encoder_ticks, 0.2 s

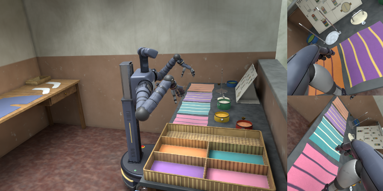R joints 24 78 11 138 115 -79 -24, 332 -236 982, 22 2 -98, 23 97 7, 96, tips 15 -12 123, 21 106 124, 4 106 125, -13 107 122, -28 104 102. L joints 11 68 30 123 74 -102 21, 410 429 972, 0 0 -100, -100 0 0, 96, tips 15 12 123, 21 -106 124, 4 -106 125, -13 -107 122, -28 -104 102. Torso joints 553. Base. Camera 405 -1879 1630, -19 92 -34, 98 17 -8
2318,2937,2170,3618,3359,1150,1770,96,15,-12,123,21,106,124,4,106,125,-13,107,122,-28,104,102,2170,2823,2387,3448,2894,888,2288,96,15,12,123,21,-106,124,4,-106,125,-13,-107,122,-28,-104,102,553,0,0,2048

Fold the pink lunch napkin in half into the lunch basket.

2292,2937,2197,3628,3420,1102,1800,96,15,-12,123,21,106,124,4,106,125,-13,107,122,-28,104,102,2167,2820,2388,3450,2891,888,2286,96,15,12,123,21,-106,124,4,-106,125,-13,-107,122,-28,-104,102,554,0,0,2048
